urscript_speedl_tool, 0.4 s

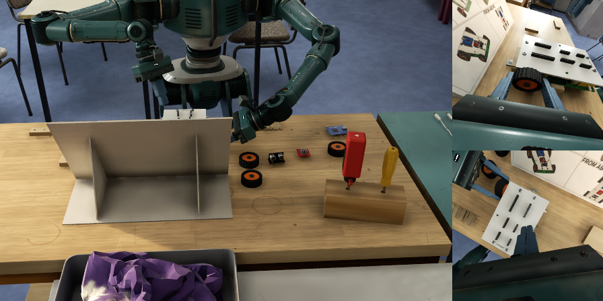R -184 696 1368, 29 91 -30, -73 0 -68, 0. L -34 790 1305, -88 46 -4, -5 0 100, 57. Base. Camera 844, 0 54 84, 100 0 0

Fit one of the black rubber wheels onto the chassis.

speedl(in_tool([0.000, 0.000, 0.000, 0.00, 0.00, 0.00]), a=5) # right
rq_move(244) # right
speedl(in_tool([0.008, -0.001, 0.009, 0.00, 0.00, 0.00]), a=5) # left
rq_move(147) # left
set_base([0.000, 0.000, 0.000])
